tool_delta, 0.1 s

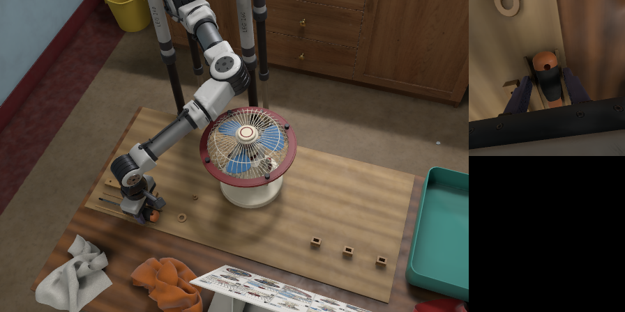R -362 1265 677, -2 100 1, -36 0 -93, 50. Base. Camera 1297, -7 83 56, 100 8 0

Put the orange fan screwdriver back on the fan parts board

R500501487500501500500 B500500500
